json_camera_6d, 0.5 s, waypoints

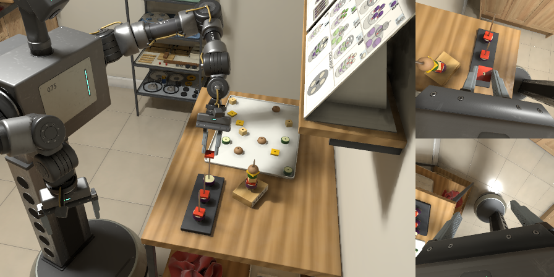R -346 212 1036, -3 77 63, -89 26 -36, 110. L 8 41 1342, -13 98 11, -98 -15 15, 31. Base. Camera 1053, 3 -77 -63
{"right": {"position": [-0.346, 0.212, 1.036], "rotation": [0.447, 0.577, -0.684, -0.894, 0.265, -0.361], "gripper": 0.110}, "left": {"position": [0.008, 0.041, 1.342], "rotation": [-0.160, 0.090, -0.983, -0.978, -0.150, 0.145], "gripper": 0.031}, "base": [0.000, 0.000, 0.000]}

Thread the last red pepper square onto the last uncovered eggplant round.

{"right": {"position": [-0.346, 0.212, 1.035], "rotation": [0.449, 0.576, -0.684, -0.893, 0.265, -0.363], "gripper": 0.110}, "left": {"position": [0.008, 0.066, 1.362], "rotation": [-0.160, 0.089, -0.983, -0.978, -0.149, 0.146], "gripper": 0.000}, "base": [0.000, 0.000, 0.001]}
